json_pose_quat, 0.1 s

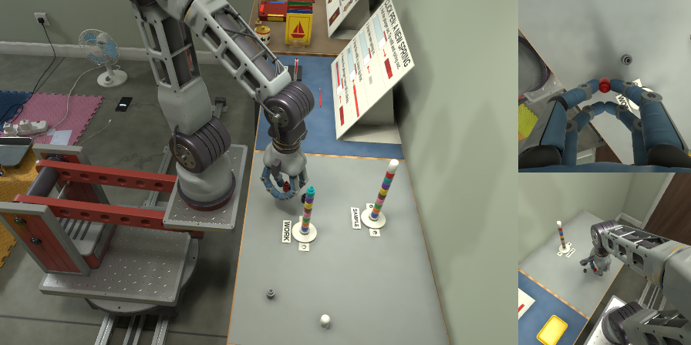R 548 -133 69, 0 0 -100, 91 -42 0, 12, tips 19 -13 147, 18 14 146, -18 6 144, -18 -6 144. Camera 545 -725 771, -6 67 -74, 100 9 0
{"arm": {"position": [0.548, -0.133, 0.069], "rotation": [0.001, -0.844, -0.537, 0.000], "gripper": 0.012, "thumb": [0.019, -0.013, 0.147], "index": [0.018, 0.014, 0.146], "middle": [-0.018, 0.006, 0.144], "ring": [-0.018, -0.006, 0.144]}}

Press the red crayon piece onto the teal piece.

{"arm": {"position": [0.556, -0.148, 0.118], "rotation": [0.002, -0.844, -0.537, 0.000], "gripper": 0.000, "thumb": [0.019, -0.004, 0.143], "index": [0.018, 0.001, 0.141], "middle": [-0.018, 0.000, 0.141], "ring": [-0.018, 0.000, 0.141]}}
